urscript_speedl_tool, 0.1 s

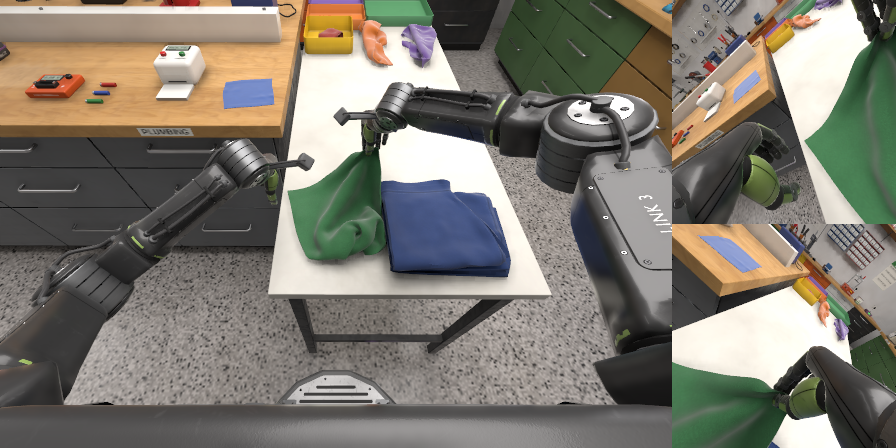R 83 496 588, -1 100 5, -14 -5 99, 3, tips 15 35 126, 21 51 126, 4 54 127, -13 48 122, -28 49 110. L -152 521 461, 0 100 3, 13 3 -99, 43, tips 15 -18 124, 21 -76 125, 4 -75 125, -12 -76 122, -28 -78 110. Base. Head 0 55. Camera 624, 0 82 57, 100 0 0

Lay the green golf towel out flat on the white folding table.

speedl(in_tool([0.000, 0.000, 0.000, 0.00, 0.00, 0.00]), a=5) # right
rq_move(255) # right
set_thumb([0.000, 0.000, 0.000]) # right
set_index([0.000, 0.000, 0.000]) # right
set_middle([0.000, 0.000, 0.000]) # right
set_ring([0.000, 0.000, 0.000]) # right
set_little([0.000, 0.000, 0.000]) # right
speedl(in_tool([0.016, -0.027, 0.008, -0.03, 0.00, -0.07]), a=5) # left
rq_move(143) # left
set_thumb([0.000, 0.000, 0.000]) # left
set_index([0.000, 0.000, 0.000]) # left
set_middle([0.000, 0.000, 0.000]) # left
set_ring([0.000, 0.000, 0.000]) # left
set_little([0.000, 0.000, 0.000]) # left
set_base([0.000, 0.000, 0.00])
set_head([0.00, 0.00])
